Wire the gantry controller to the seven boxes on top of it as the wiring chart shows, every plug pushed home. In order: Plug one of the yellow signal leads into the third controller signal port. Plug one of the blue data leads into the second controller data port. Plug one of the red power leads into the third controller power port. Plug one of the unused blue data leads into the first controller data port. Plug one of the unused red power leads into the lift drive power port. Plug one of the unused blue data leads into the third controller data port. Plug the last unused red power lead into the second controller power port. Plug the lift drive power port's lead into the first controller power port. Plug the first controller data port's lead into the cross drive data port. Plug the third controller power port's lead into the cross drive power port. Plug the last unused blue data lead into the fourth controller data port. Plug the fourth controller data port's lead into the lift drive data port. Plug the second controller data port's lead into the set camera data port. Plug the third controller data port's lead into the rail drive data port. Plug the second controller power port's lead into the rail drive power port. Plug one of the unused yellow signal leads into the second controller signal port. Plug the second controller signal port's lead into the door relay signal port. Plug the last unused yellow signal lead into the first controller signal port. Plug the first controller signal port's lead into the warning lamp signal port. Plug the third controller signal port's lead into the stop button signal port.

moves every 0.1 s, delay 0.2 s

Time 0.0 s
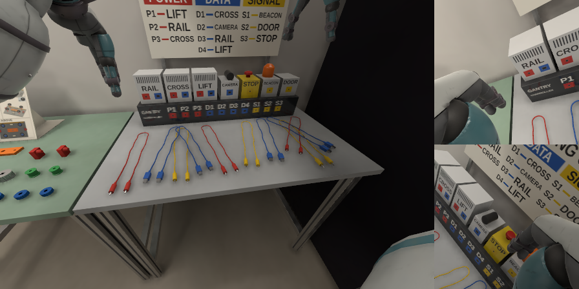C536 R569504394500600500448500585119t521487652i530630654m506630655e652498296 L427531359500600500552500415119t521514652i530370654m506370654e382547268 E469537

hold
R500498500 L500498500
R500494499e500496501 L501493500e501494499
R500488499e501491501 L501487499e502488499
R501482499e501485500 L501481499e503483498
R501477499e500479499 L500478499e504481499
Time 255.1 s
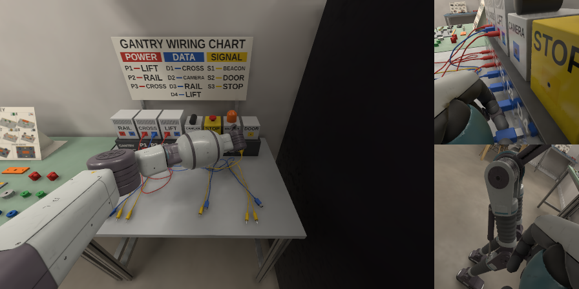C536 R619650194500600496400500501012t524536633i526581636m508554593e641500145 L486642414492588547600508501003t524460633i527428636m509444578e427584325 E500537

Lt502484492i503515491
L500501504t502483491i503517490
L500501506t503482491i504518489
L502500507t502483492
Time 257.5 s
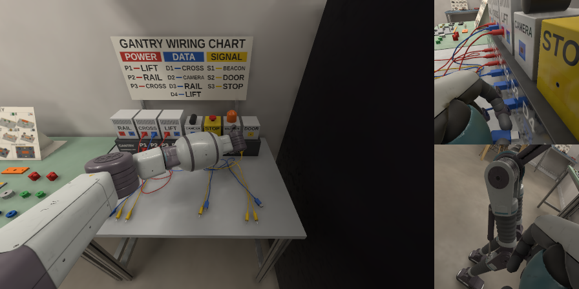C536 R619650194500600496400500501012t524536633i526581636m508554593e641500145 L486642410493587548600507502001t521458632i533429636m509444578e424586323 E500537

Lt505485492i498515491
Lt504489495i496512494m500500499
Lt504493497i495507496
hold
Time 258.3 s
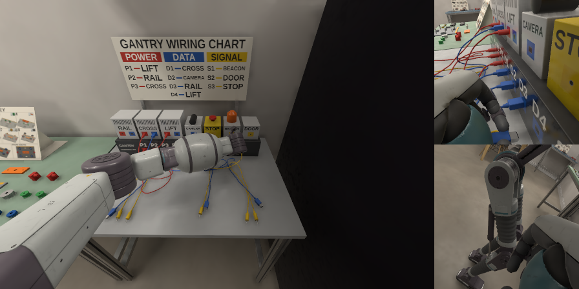C536 R619650194500600496400500501012t524536633i526581636m508554593e641500145 L486642408493588548600507502003t522460633i528428636m509444578e423586323 E500537

L499496493
L498493484500502500500
L497489474500507500500t502491496
L493488469499516499500t501491496i501509495e458492491
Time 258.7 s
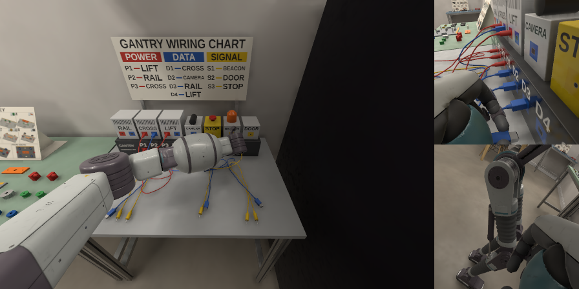C536 R619650194500600496400500501012t524536633i526581636m508554593e641500145 L486641406493588548600507502004t522460633i528428636m509444578e422586323 E500537

L488490469499525499500t501489495i501511494e443486486
L486493471499531499500t502487494i502512493e436484480
L486495473499533499500t503485493i503514492e435483475
L486496475499533499500t504484493i503516491e436481471
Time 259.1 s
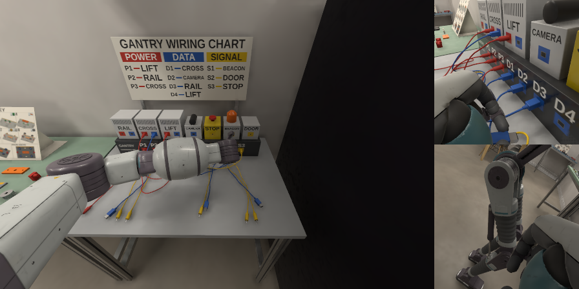C536 R619650194500600496400500501012t524536633i526581636m508554593e641500145 L483636392509588547595506470003t520460633i527428636m509444578e400581316 E500537

L485497476499533498500t504482492i502517490e437480467
L485496477498534498500e439480463
L485495479498534498500i503518489e443479460
L485495480499534498500i501517490e448478458
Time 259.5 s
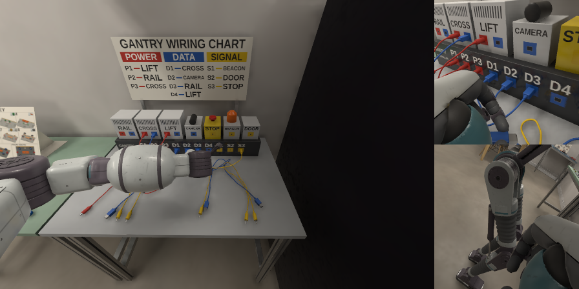C536 R619650193500600496400500501012t524536633i526581636m508554593e641500144 L479635383528588538575505434002t519459632i529428636m509444578e381575307 E500537

L485496480499534498500e453478457
L486496481499534498500e459477460
L486497481498534499500i504518488e466475465
L487498481498534499500e473473471
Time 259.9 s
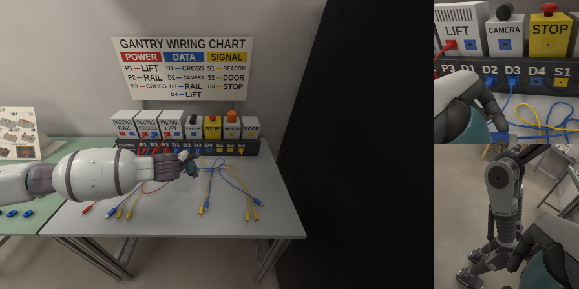C536 R619650194500600496400500501012t524536633i526581636m508554593e641500145 L473634372543589516530503405002t518459633i527428636m509444578e356564287 E500537

L488497482498533498500e481470479
L490498484499529498500e488472487
L491499487499524499500e494474494
L493501489499521499500e499475500
